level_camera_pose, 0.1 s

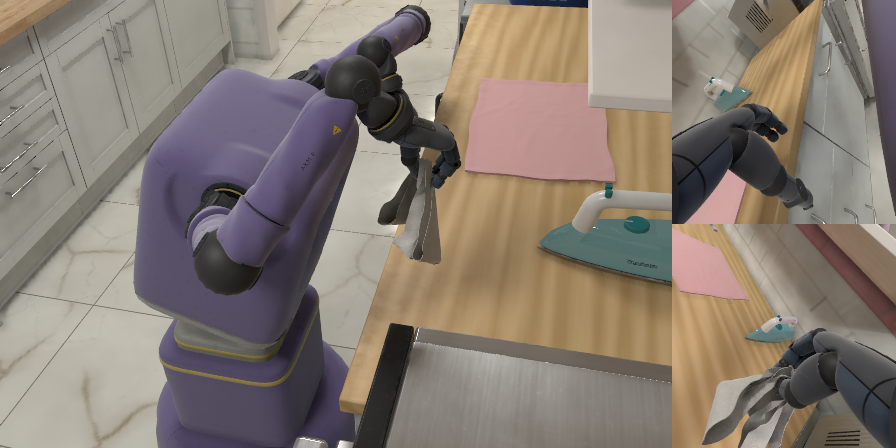R 99 565 839, 6 100 -1, 97 -5 23, 0, tips 17 35 103, 26 48 105, 7 48 105. L 88 783 1286, 9 99 6, -47 -1 88, 75, tips 17 5 106, 26 -86 107, 7 -86 107. Camera 1730, -4 61 79, 100 6 0
R525641460506600499597495523000t500500500i500500500m500500500 L522696572509599506453499588075t500500500i500500500m500500500

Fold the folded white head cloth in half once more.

R525642465504600500589496545000t502508497i500494497m500498499 Li500501500m500501500
